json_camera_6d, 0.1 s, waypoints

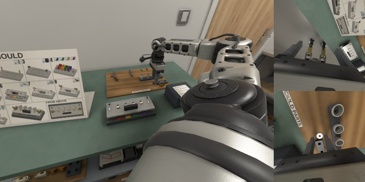R 113 -73 662, 0 77 64, -23 -62 75, 33. L -341 3 155, 0 77 64, 59 -51 62, 110. Base. Head -53 40. Camera 406, 0 -77 -64
{"right": {"position": [0.113, -0.073, 0.662], "rotation": [-0.972, 0.151, -0.179, -0.234, -0.617, 0.751], "gripper": 0.033}, "left": {"position": [-0.341, 0.003, 0.155], "rotation": [-0.804, -0.381, 0.457, 0.595, -0.515, 0.618], "gripper": 0.110}, "base": [0.000, 0.000, 0.000], "head": [-0.932, 0.694]}

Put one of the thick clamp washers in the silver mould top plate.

{"right": {"position": [0.112, -0.058, 0.674], "rotation": [-0.972, 0.148, -0.184, -0.236, -0.618, 0.750], "gripper": 0.033}, "left": {"position": [-0.341, 0.003, 0.155], "rotation": [-0.804, -0.381, 0.457, 0.595, -0.515, 0.618], "gripper": 0.110}, "base": [0.000, 0.000, 0.001], "head": [-0.927, 0.692]}
